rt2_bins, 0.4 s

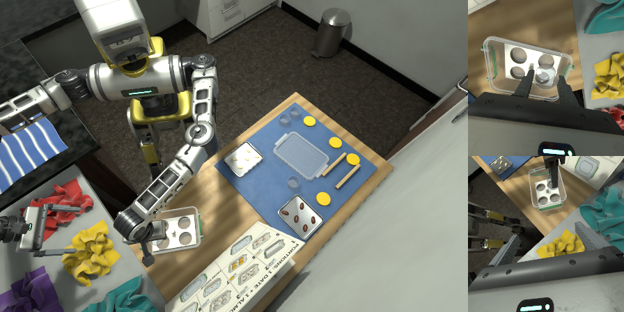R 511 -226 199, -1 71 -71, 100 2 0, 110. L 555 -8 122, 0 0 -100, 1 -100 0, 46. Base. Camera 725 230 960, -45 6 -89, 15 99 -1

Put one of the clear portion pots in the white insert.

0 128 128 128 128 128 128 0 128 128 121 128 128 128 156 128 128 128
